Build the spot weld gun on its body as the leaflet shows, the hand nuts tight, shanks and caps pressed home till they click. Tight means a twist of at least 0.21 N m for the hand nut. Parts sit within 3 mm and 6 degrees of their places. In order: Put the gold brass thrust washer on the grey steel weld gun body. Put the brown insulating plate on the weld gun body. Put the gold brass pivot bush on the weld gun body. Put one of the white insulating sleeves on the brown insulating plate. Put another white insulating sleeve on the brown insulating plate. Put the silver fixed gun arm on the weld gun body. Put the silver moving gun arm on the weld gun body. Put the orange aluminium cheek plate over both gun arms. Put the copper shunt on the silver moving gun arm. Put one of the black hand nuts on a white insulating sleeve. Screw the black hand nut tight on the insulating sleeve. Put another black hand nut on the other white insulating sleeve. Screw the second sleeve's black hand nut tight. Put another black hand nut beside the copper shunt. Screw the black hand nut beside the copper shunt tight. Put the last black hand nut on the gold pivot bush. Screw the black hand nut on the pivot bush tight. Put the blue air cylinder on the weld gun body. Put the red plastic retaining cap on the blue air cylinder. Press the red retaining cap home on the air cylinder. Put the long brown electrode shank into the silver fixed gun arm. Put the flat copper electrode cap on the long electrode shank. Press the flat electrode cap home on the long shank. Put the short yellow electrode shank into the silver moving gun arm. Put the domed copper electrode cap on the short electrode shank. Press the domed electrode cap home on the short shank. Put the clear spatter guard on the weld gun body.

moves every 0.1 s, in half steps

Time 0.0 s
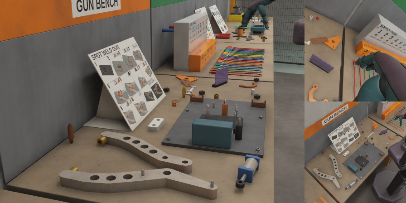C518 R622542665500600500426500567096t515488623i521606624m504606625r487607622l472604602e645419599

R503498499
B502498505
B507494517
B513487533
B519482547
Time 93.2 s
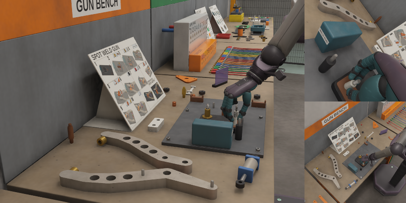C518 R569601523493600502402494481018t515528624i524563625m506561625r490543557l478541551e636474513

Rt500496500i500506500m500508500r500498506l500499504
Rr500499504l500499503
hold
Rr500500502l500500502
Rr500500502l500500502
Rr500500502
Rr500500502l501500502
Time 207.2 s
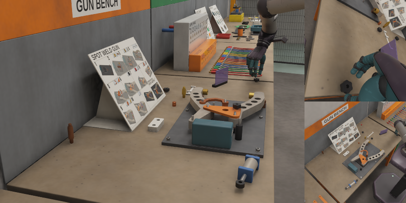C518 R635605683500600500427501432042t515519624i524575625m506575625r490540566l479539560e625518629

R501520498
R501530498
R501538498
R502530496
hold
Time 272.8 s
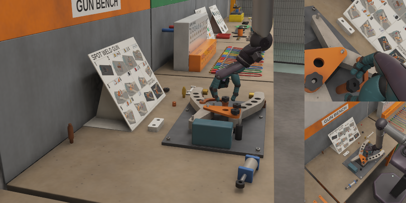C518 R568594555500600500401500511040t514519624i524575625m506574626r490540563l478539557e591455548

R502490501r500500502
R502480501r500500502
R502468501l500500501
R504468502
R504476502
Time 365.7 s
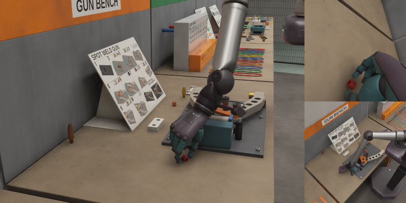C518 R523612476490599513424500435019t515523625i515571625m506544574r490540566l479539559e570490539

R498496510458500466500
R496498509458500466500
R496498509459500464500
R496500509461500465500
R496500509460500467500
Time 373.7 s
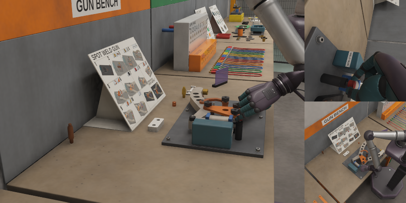C518 R569593504446567550432499427005t517532624i516559626m507544566r490542559l478541553e572487535

hold
hold
R502502501t500503499i501496499
R502504501t500501500i500501500
Rt500498500i500502500
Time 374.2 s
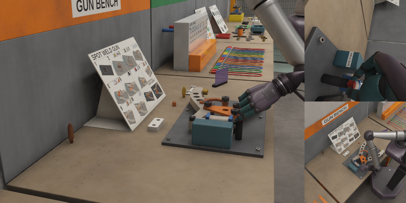C518 R569594504446567550432499427006t516531624i516560626m507544566r490542559l478541553e572488535

Rt500496500i499504500
Rt500494500i499508500m500500502r500500502l500500501
Rt499495500i499506500m500498504r500499504l501498503
R502490501t499499500m500498504r500499504l500498503
R502480501i500500499m500499504r500499504l500500502
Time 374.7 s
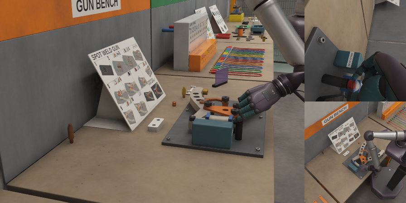C518 R569594504446567550432499427014t516526625i515567626m507543569r490541562l479540555e572488535

R502472501r500499503l500500502
R502470501m500500502r500500502l501499502
Rm500500502r500500502l501499503
hold
R502494501m499501502
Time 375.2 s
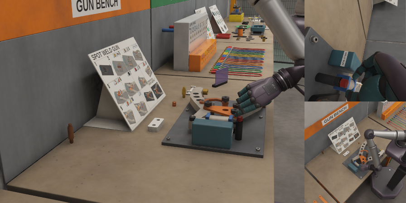C518 R569590504446568550432499427013t515527625i515567625m507542573r490541566l479539559e572484536

hold
hold
Rm500501501
Rt499506500i500496500
hold
Rt500505500i500496500
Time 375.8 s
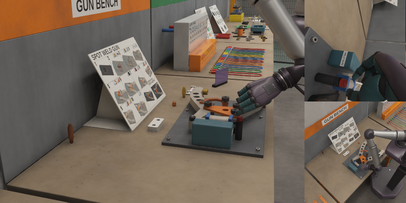C518 R569589504446567550432499427008t515531625i515565625m506543574r490541566l479539560e572484536

Rt500505500i500496500
Rt500505500i500496500
Rt500505500i500496500
Rt500505500i500495500
R504504502t500505500i500495500
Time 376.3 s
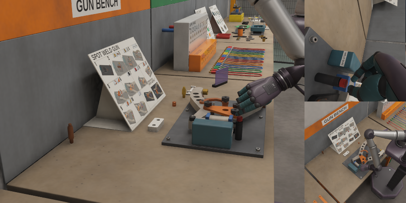C518 R569589504446567550432499427000t515537625i516560625m506544575r490541566l479539560e572484536

R504510502t500505500i501495500
R502514501t500504500i501495500
R501512503i501495500
R501512503t500505498i500496498m500500499r500500499
R500512504t502509497i501493497m500500497r500500498l500500498
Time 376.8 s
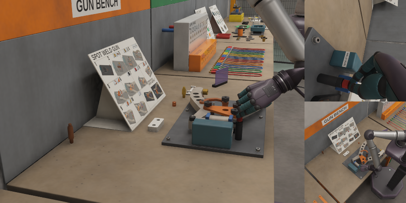C518 R569591504445567550432499427000t513541625i516554626m506544574r490541566l479539560e573485536

R500512504r500500497
Rt503508497m500500497r500500497l500500497
Rm500500497r500500497
hold
Rm500500497r500501498l500501498
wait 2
R502510505
hold
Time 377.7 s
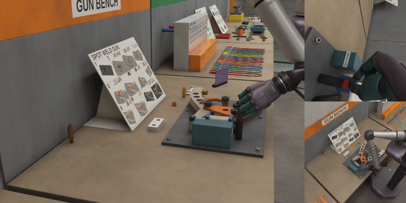C518 R569592504445567550432499427000t512542624i516554625m506544568r490541561l478540555e573486535

hold
R503498503t504507498i501494498
R505488502t503501499i500499499m500500501r500500501l500500501e500496504
R505484502t503490500i499509500m500499503r499500502l501499502e499492506
R504480502t502482501i499515500m500500505r499500503l500499504e499490508
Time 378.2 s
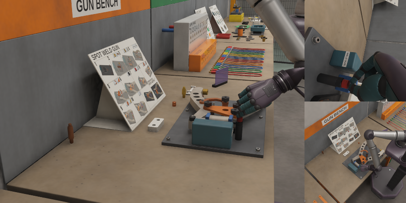C518 R569591504446567550432499427000t514541624i516555625m506544569r490541562l479540556e572485536

R504472502t501483501i499515501m500500505l500499504
R501468503m500500502r500500502l500500502
R501474503m500500502r500500502l501500501
hold
Rr500499501
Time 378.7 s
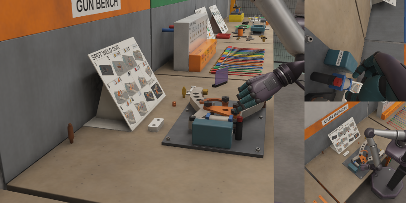C518 R569586504446567550432499427018t515524625i515570626m506543574r490541565l479539559e572481538

hold
Rr500499501
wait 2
B500505500
B500514500
B499525500
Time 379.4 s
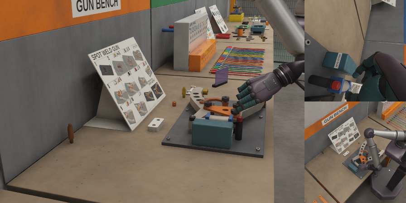C518 R568586501446568550432499427018t515524625i515570626m506544574r490540566l479539559e571481535

B499535500
B499542500
B499548500
B499553500
B499556500
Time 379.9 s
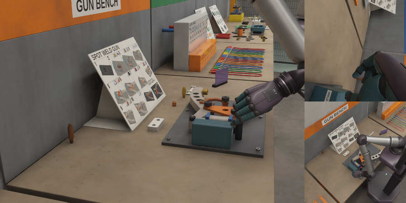C518 R561586479446567550432499427018t515524625i515570626m506544574r490540566l479539559e564481512

B499556500
B499555500
B499553501
B499548501
B500542500
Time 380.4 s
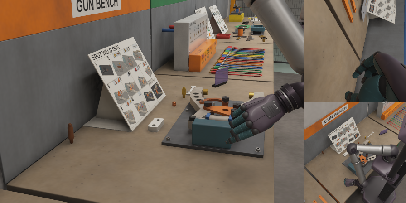C518 R551586448446567550432499427018t515524625i515570626m506544574r490540566l479539559e555481484

B500534500
B499525500
B499515500
hold
hold
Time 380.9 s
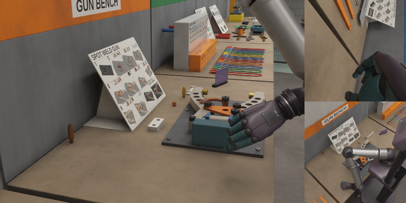C518 R548586440446567550432499427018t515524625i515570626m506544574r490540566l479539559e551481473

R501496503 B500500500
R496480505t500497500i500504500
R487466510
R467462525500498500500
R447468540
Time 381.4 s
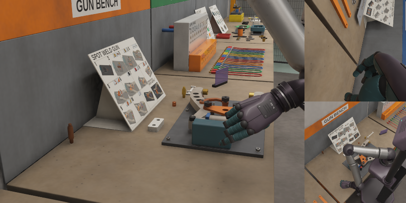C518 R546582441445567550432499426022t515521625i515573626m506544574r490540566l479539559e551477476

R419482554498496499500e481458577
R401492566e477462591
R387498573498496499500e480466594
R383500577498494499500e487466593
R382500579e491470590
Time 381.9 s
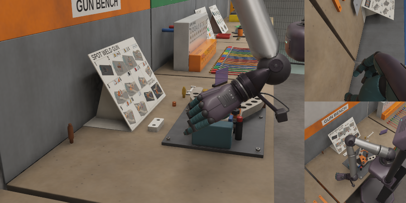C518 R524580454444568547434499424023t515521625i515574626m506544574r490540566l479539559e547469492

R382500579501494498500e494474587
R382500579501494498500e496480583
R381500576e498486580
R380500578498494499500
R383500577
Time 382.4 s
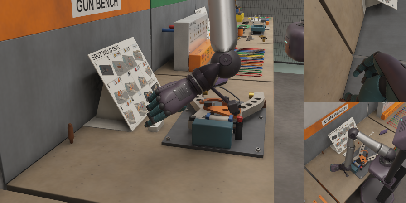C518 R499581469444569546437500422023t515521625i515574626m506544574r490540566l479539559e546465509

R382500579498494499500
R383500577498494499500
R382500579498494499500e498514560
R382500579e496522559
R382500579498494499500e495530557
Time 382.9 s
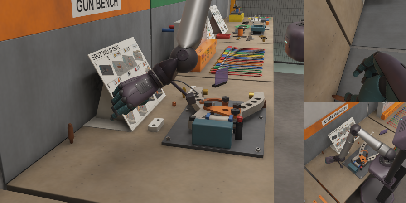C518 R475582484443570543440500420023t515521625i515574626m506544574r490540566l479539559e546466521

R381498576e494536552
R383498577498494499500e493542550
R383498577e492550547
R383498577500494500500
R384500575500494500500
